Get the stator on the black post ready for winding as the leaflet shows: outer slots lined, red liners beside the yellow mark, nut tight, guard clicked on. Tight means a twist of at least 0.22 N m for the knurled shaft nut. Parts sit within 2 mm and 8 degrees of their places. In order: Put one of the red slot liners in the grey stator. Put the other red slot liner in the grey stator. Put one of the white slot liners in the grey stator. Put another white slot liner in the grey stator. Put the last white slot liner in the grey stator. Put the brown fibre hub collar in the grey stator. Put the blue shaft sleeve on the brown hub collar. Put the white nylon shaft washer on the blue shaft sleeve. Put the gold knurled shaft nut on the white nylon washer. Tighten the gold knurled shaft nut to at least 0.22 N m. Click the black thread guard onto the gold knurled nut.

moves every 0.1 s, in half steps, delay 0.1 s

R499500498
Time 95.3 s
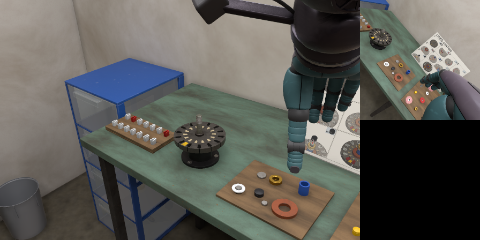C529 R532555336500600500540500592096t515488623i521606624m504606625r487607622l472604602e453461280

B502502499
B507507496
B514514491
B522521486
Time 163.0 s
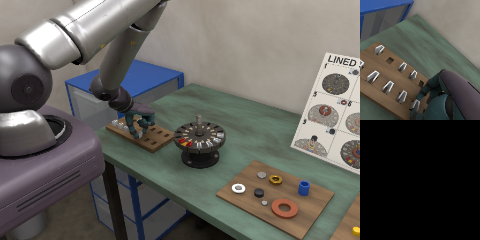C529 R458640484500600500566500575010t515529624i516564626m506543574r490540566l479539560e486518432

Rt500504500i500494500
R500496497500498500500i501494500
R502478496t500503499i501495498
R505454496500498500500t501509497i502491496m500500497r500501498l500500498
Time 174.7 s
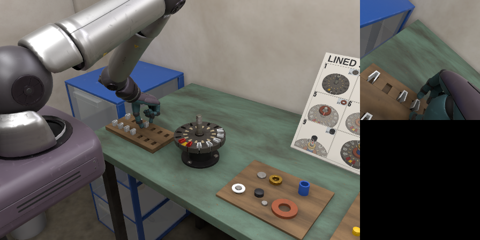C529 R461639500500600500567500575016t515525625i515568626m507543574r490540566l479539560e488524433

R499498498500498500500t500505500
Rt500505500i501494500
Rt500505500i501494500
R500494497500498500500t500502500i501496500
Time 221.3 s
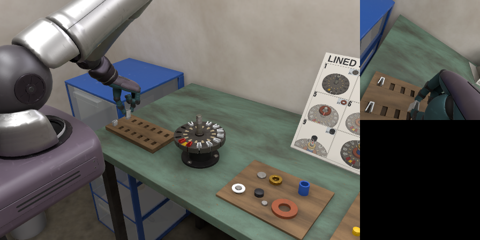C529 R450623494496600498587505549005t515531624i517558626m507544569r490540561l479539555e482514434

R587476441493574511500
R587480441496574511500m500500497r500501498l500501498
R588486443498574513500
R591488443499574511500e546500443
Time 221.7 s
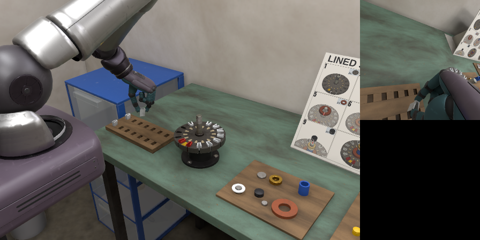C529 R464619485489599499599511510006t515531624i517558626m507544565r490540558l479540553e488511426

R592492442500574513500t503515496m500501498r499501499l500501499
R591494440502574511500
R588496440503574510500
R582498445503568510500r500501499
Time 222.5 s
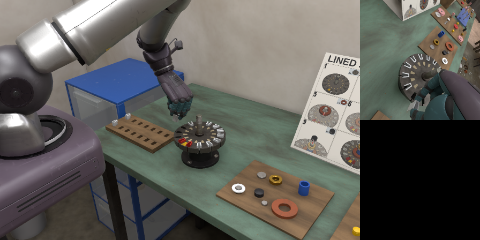C529 R491618469481597514576523439006t516531624i517558626m507545562r490542556l478542551e500511408

R514506488
hold
hold
hold
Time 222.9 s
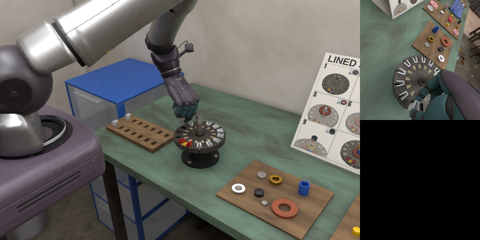C529 R494619467482597516570524433006t516531624i517558626m507545562r490542556l478542551e501511406

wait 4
R497500497
hold
hold
R499498498
hold
Rt503515496r500501499
R500500497
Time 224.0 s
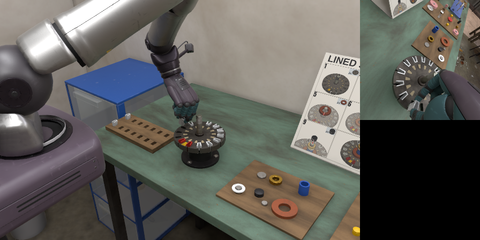C529 R494619467482597516570524433006t516531624i517558626m507545562r490542556l478542551e501511406

R499504496
R500508494
R502510493
R505510493
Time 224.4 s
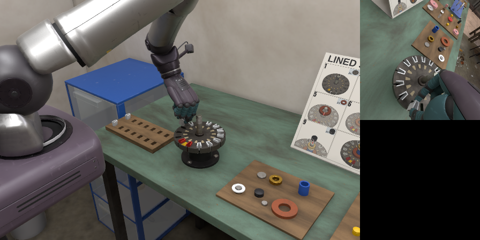C529 R494619466482597516570524433006t517531624i517558626m507545562r490543556l478542551e502512406

R508506491
R508504491499500498500
R506500492496500495500
R500500497491500489500
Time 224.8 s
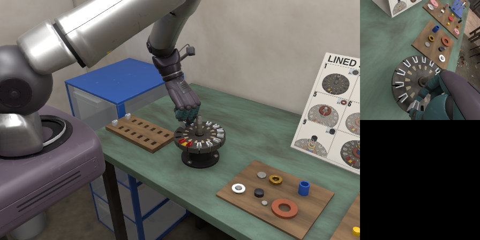C529 R495621465482597515570524433006t517531624i517558626m507545562r490543556l478542551e502512405

R494500502484500482500
R492504507479500476500
R489506509478500474500
R491508508480500477500
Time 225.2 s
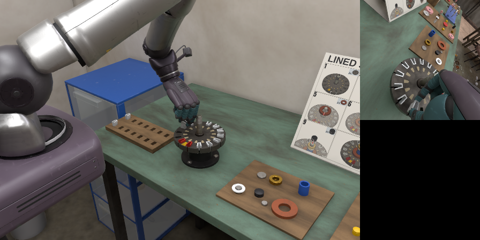C529 R495621465490599509572514432006t517531625i517558626m507545562r490543556l478542551e499513411

R491510505486500483500
R494508502491500489500
hold
hold
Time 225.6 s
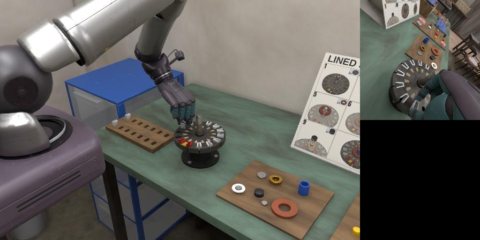C529 R494623466500600499572499431006t517531624i517558626m507545562r490543556l478542551e495515420

hold
hold
Rt501508498i500492498
R499502498500498500500t501500500i500499500
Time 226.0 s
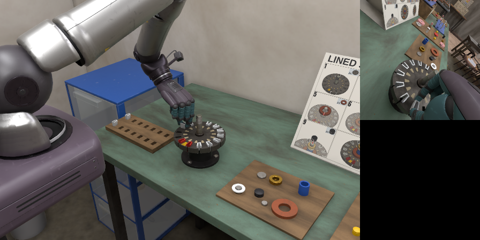C529 R494623466501600498572498431006t517531624i517558626m507545562r490543556l478542551e495515421

Rt500498500i500502500
R499498498t500495500i500503499
R490484506500494500500t500492500i500510499m500500502r500499502l500499501
R477470517500484500500t499494500i499510499m500497504r500497503l500499504
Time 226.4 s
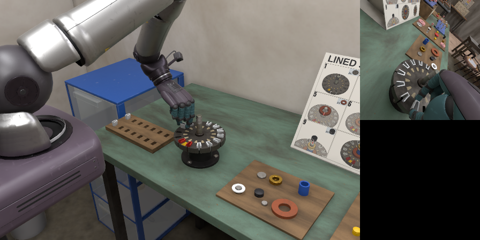C529 R494623467501600498573498432011t516528625i517562626m507545562r490543556l478542551e495516421

R454470539501464502500t499498500i499506500m500499508r500498506l500499503
R433478560501446502500t499501500i499501500m500498508r500499504l501499505e471492530
R422490575501432502500m499500506l500500503e466498540
R417496582500424500500i499499500m499500504r500500502l500500503e464502544
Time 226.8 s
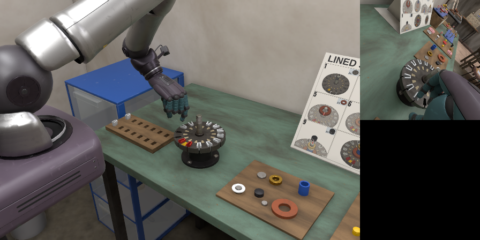C529 R487619473501600499585499448017t515524625i516569626m507543571r490541561l478540556e492513423

R417500582500422500500r500500502l500500502e464506544
R414504581501420502500e464506541
R414508581501420502500m500501501r500500502e464508538
R414510581501420502500r500500502l501500501e467508536
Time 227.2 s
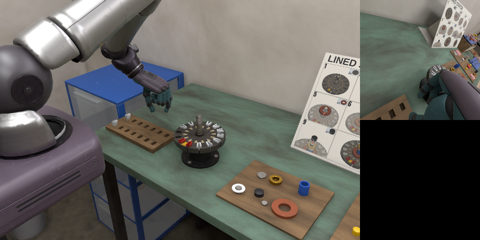C529 R474620487501600499599499489017t515525625i515569626m506543573r490541563l478540558e486514430

R414512584501422502500r500500502e467512536
R413514585503422500500r500500502l500499501e470518536
R411520584501422502500l500499501
R411528584501422502500
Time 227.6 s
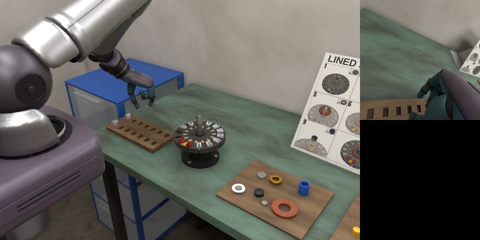C529 R460622501501600499595500533017t515525625i515569626m506543574r490540566l479539559e480515436

R415538579501426502500
R424546571501434502500
R444548551501452502500
R466546531503470500500
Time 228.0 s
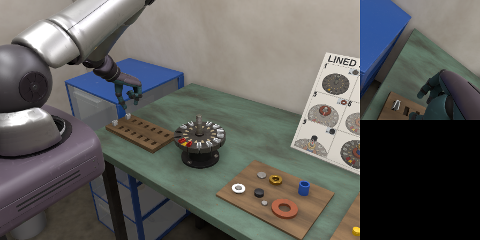C529 R447627513500600499577500564017t515525625i515569626m506543574r490540566l479539560e475521442

R485534513
R494520505
hold
R502502499501500502500
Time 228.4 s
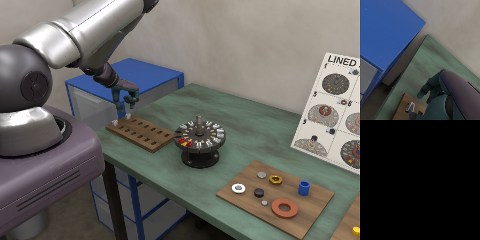C529 R443634517501600500568500574017t515525625i515569626m506543574r490540566l479539560e473525445

hold
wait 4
R500496497
hold
hold
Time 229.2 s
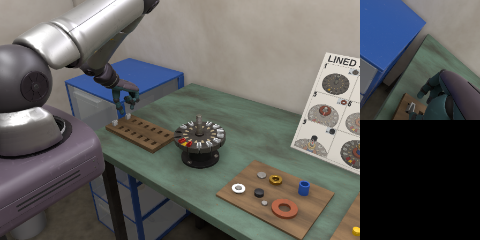C529 R443634517500600500568500574017t515525625i515569626m506543574r490540566l479539560e474526445

R505510496
R506522495
R506528495
R502526496
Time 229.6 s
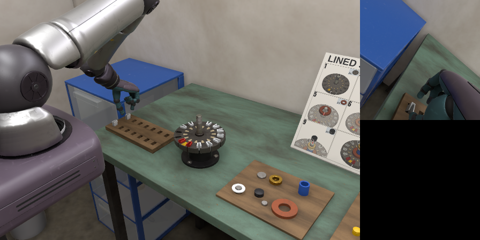C529 R443635517500600500568500574017t515525625i515569626m506543574r490540566l479539560e474526446

R499520496e503520503
R499514496
hold
hold
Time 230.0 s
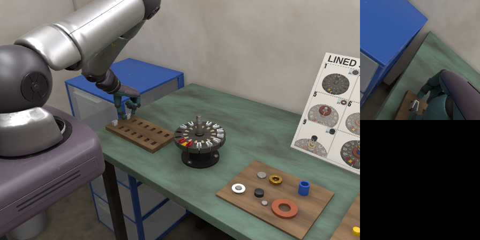C529 R444639517500600500568500574017t515525625i515569626m506543574r490540566l479539560e474529446

hold
hold
Rt499506500i500494500
hold
Rt500506500i501493500
